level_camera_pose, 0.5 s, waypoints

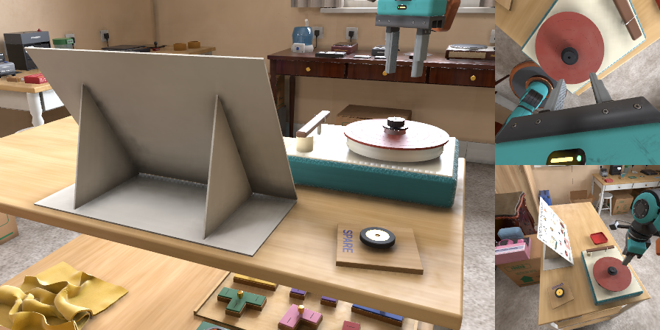R 286 133 833, 0 100 0, -59 0 81, 46. Camera 341, -1 36 93, 100 2 0
R571533458500600500441500581046

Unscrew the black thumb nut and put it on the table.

R568543451500600500506500600046
